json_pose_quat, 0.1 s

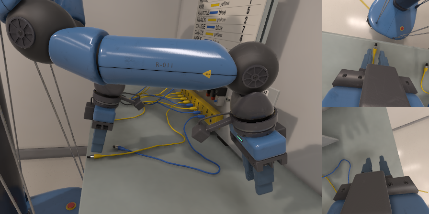R 649 -293 114, 38 4 -93, 10 -100 0, 25. L 297 -126 46, -17 -4 -98, -23 97 0, 23. Base. Camera 430 -582 362, 6 92 -38, 99 -1 12
{"right": {"position": [0.649, -0.293, 0.114], "rotation": [0.011, -0.980, -0.047, -0.193], "gripper": 0.025}, "left": {"position": [0.297, -0.126, 0.046], "rotation": [0.086, 0.115, -0.990, 0.011], "gripper": 0.023}, "base": [0.000, 0.000, 0.000]}

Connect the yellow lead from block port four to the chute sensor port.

{"right": {"position": [0.650, -0.293, 0.137]}, "left": {"position": [0.297, -0.127, 0.022], "rotation": [0.086, 0.118, -0.989, 0.011]}}
